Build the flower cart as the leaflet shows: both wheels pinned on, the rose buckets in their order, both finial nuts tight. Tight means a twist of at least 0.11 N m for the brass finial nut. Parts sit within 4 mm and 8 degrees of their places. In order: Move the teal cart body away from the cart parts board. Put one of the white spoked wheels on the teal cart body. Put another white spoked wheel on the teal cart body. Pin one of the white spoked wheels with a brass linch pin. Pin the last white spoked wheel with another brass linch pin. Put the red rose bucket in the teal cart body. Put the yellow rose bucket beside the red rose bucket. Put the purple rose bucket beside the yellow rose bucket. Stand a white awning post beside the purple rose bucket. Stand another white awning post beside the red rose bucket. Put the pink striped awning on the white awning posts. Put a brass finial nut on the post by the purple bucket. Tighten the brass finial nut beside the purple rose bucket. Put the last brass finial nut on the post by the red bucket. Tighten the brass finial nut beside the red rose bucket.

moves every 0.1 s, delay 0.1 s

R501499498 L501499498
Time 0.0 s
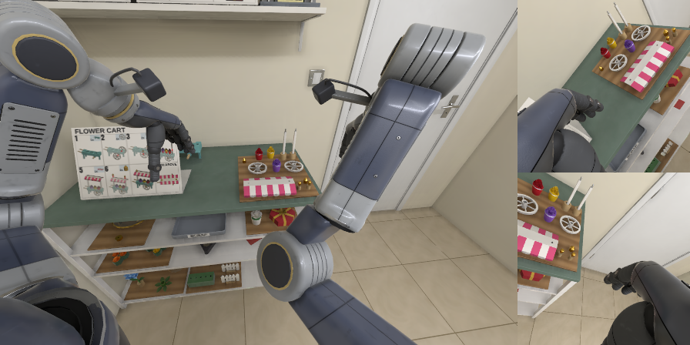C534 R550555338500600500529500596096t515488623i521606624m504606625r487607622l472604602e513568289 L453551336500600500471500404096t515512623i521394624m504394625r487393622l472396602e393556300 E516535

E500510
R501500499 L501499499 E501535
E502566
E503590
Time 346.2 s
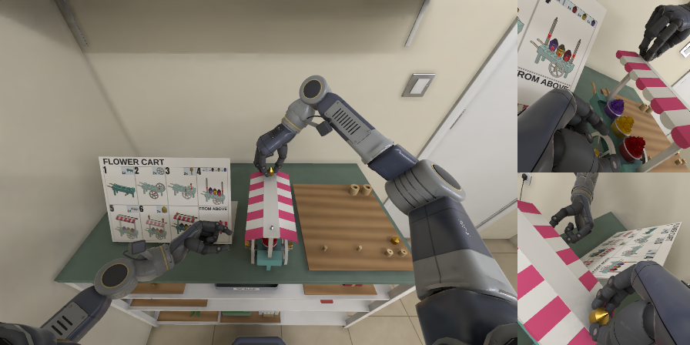C541 R509588354500600500403500476012t514532624i524560626m506560625r490541557l478541552e579564311 L477614312597526498497500400014t515474624i515432626m507456574r490460566l478460559e388603220 E500541

R500500499500518501500
R500500498500519500500t502509497r499501499
R500500498500519500500e514498493
R501500499501519500500
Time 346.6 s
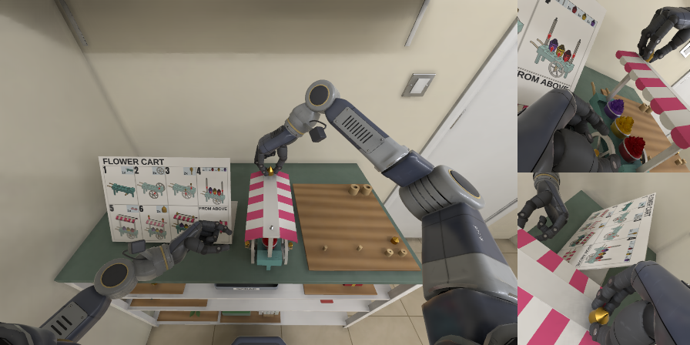C541 R508588354500600500400500505012t514532624i524560626m506560625r490542556l478542551e586566308 L477614312597526497497500400014t515474624i515432626m507456574r490460566l478460559e388603220 E500541

R501499499501519500500m500496498
R501500499500518500500
R501500499500518500500
R501500499500519500500i499495498r500501500
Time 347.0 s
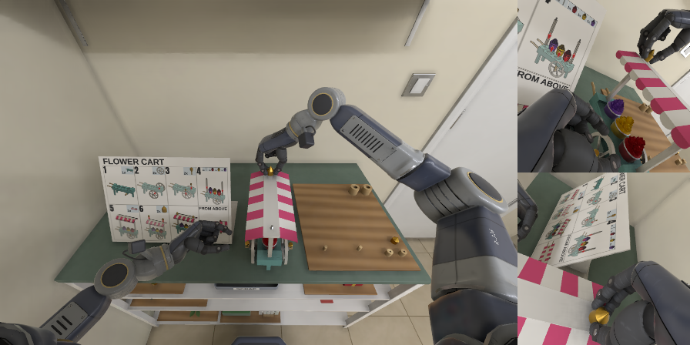C541 R508588354500600500405500533012t514532624i524560626m506559625r490542556l478542551e591564305 L477614312597526498497500400014t515474624i515432626m507456574r490460566l478460559e388603220 E500541

R500500499500519500500t502510497e507491495
R500500499500519500500
R500500498500519500500
R500500498500518500500
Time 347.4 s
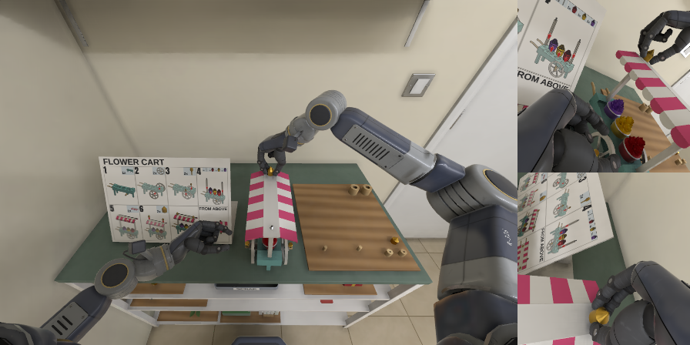C541 R508589354500600500419500559012t514532624i524560625m506559625r490543556l478542551e594561303 L477614312597526498497500400014t515474624i515432626m507456574r490460566l478460559e388603220 E500541

R501499499500518500500t503510497
R501499499500519500500t503511497i499494498m500496498e500486499
R500500498500519500500
R500499498501519500500
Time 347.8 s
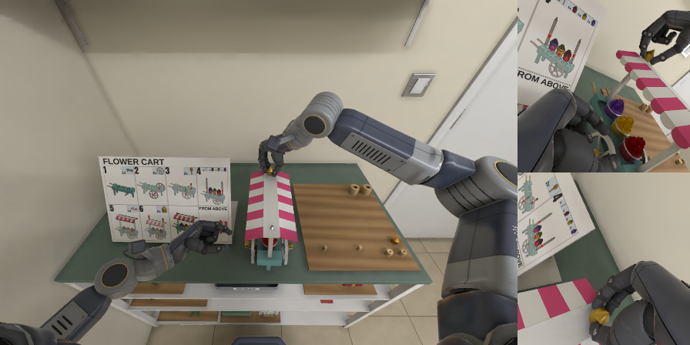C541 R509588354500600500439500579012t515533624i524560625m506559625r490543556l478542551e595556303 L477614312597526498498500400014t515474624i515432626m507456574r490460566l478460559e388603220 E500541

R500499498500519500500
R500500499500519500500
R500499499500519500500e491487504
R500499499500518500500
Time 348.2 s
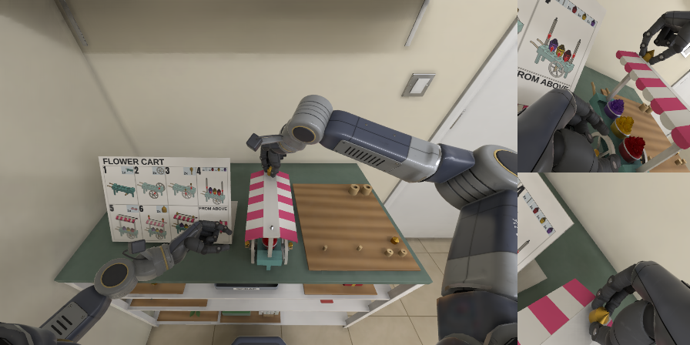C541 R508589354500600500464500593012t515533624i524560625m506559625r490543556l478542551e593551304 L477614312597526498497500400014t515474624i515432626m507456574r490460566l478460559e388603220 E500541

R501500499500518500500
R501500499500519500500
R501499499500519500500e485489505
R500500499500519500500
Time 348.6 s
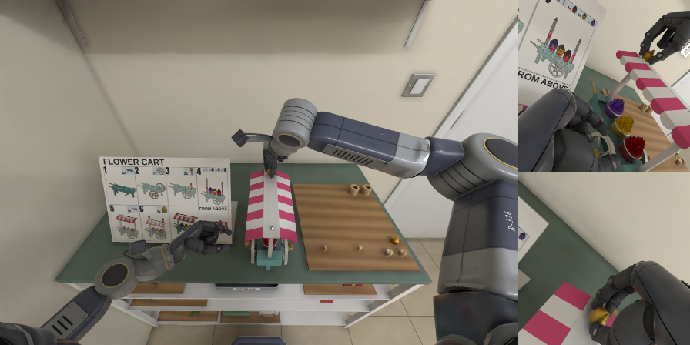C541 R509589354500600500488500599012t515533624i524560625m506559625r490543556l478542551e588547306 L477614312597526498497500400014t515474624i515432626m507456574r490460566l478460559e388603220 E500541

R500500499500518500500
R500500499500515500500
R501500499500510500500
R501500499500505499500
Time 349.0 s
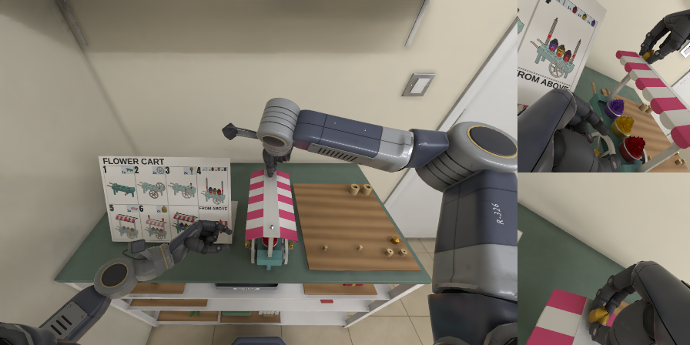C541 R509588354500600500517500599012t515533624i524560625m506559625r490543556l478542551e581544308 L477614313597526498498500400014t515474624i515432626m507456574r490460566l478460559e388603220 E500541

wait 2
Rt502508498i499495499m500497499
Rt501503500i500498500m500499500
Rt500499500i500501500m500501500
Rt500498500i500502500m500502500
Rt500497500i500504500m500504500
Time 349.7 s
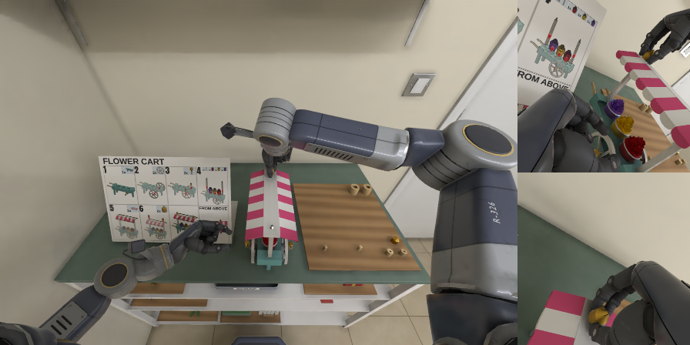C541 R509588354501600500519500598014t515531624i525561625m506560625r490543556l478542551e580543309 L477614313597526498497500400014t515474624i515432626m507456574r490460566l478460559e388603220 E500541

Rt500496500i500504500m500504500
Rt500491500i500511500m500509500r500498503l501498502
Rt500489500i500511500r500499503l500499503
Rt501490500i499510500r500498507l501498506
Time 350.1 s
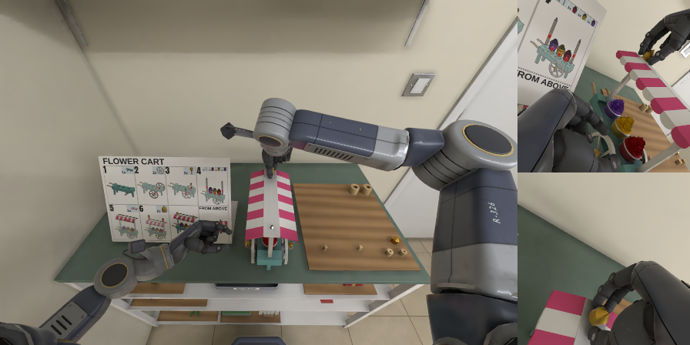C541 R509588354501600500519500598027t515525624i524568625m506567625r490542558l478541552e580543309 L477614313597526498497500400014t515474624i515432626m507456574r490460566l478460559e388603220 E500541

Ri499502500r500500504
Rt500496500i500498500r500500504l500500503
R500498499t500498500i500497500r500500502l500500502
R499497500500499500500t500499500r500500502l500500502
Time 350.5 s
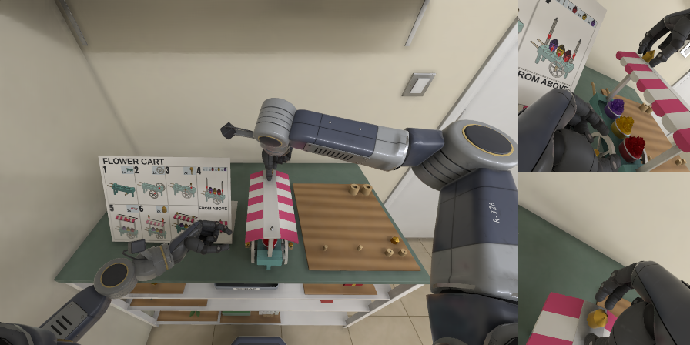C541 R509588354501600500519500598039t515518624i524572625m506571625r490541563l478540557e580543309 L477614312597526498497500400014t515474624i515432626m507456574r490460566l478460559e388603220 E500541

R499498500500493500500t500504500
R500499499500486500500t500505500r500499501e512502496
R501499499500478501500r500499501
R501499499500471501500
